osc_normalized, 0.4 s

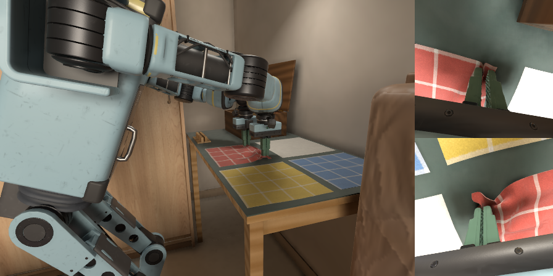R 548 82 795, 0 0 -100, -100 0 0, 2. L 544 253 793, 0 0 -100, 100 0 0, 8. Base. Camera 151 -660 1073, 22 95 -24, 97 -24 -6

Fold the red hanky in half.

[0.000, 0.000, 0.000, 0.000, 0.000, 0.000, 0.93, -0.027, 0.002, 0.001, 0.003, -0.002, 0.001, 0.90, 0.000, 0.000, 0.000]
